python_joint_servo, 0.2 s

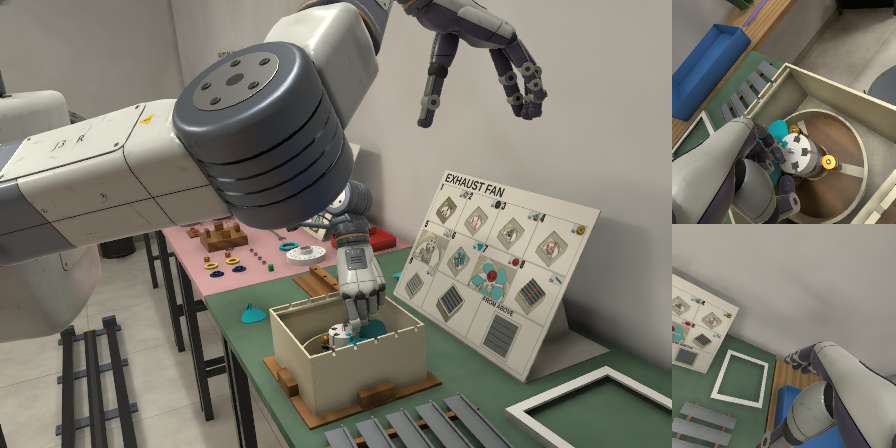R joints 100 29 -65 86 -114 99 -129, 622 -123 1260, 0 0 -100, 100 0 0, 96, tips 15 -12 123, 21 106 124, 4 106 125, -13 107 122, -28 104 102. L joints 55 42 -66 94 88 -71 -51, 506 139 880, 1 11 -99, 7 99 11, 9, tips 18 -30 106, 18 -64 107, 7 -43 74, -10 -40 66, -22 -39 59. Torso joints 730. Base. Camera 353 -762 1346, 14 95 -29, 98 -17 -8
right.servo_j([1.746, 0.499, -1.134, 1.508, -1.997, 1.726, -2.258])
right.gripper.move(0.096)
right.move_thumb(0.015, -0.012, 0.123)
right.move_index(0.021, 0.106, 0.124)
right.move_middle(0.004, 0.106, 0.125)
right.move_ring(-0.013, 0.107, 0.122)
right.move_little(-0.028, 0.104, 0.102)
left.servo_j([0.969, 0.736, -1.151, 1.647, 1.543, -1.236, -0.890])
left.gripper.move(0.009)
left.move_thumb(0.018, -0.030, 0.106)
left.move_index(0.018, -0.064, 0.107)
left.move_middle(0.007, -0.043, 0.074)
left.move_ring(-0.010, -0.040, 0.066)
left.move_little(-0.022, -0.039, 0.059)
torso.move(0.730)
base.move(0.000, 0.000, 0.000)

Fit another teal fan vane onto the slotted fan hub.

right.servo_j([1.746, 0.499, -1.134, 1.509, -1.997, 1.727, -2.257])
left.servo_j([0.986, 0.756, -1.131, 1.664, 1.554, -1.247, -0.845])
left.gripper.move(0.013)
left.move_thumb(0.018, -0.027, 0.106)
left.move_index(0.018, -0.067, 0.107)
left.move_middle(0.007, -0.044, 0.074)
